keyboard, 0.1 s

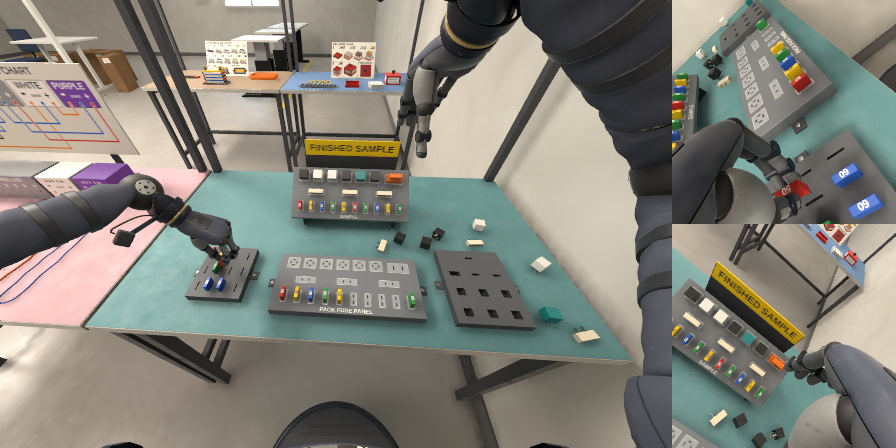R 124 152 362, 0 100 0, 0 0 100, 96, tips 15 -12 123, 21 106 124, 4 106 125, -13 107 122, -28 104 102. L -291 471 347, 0 100 0, -100 0 6, 4, tips 15 -36 124, 24 -56 126, 6 -56 125, -10 -42 56, -22 -42 51. Base. Head 0 45. Camera 551, 0 71 71, 100 0 0

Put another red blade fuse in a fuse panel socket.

L> r1 x4
